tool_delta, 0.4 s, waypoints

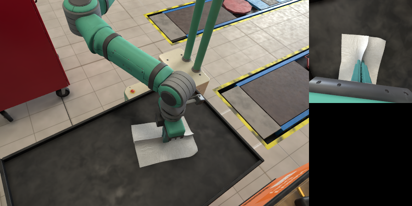R 77 658 320, 0 100 0, 23 0 -97, 2. Camera 1583, 5 81 58, 100 -6 0

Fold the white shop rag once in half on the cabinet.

R498500501500500500501
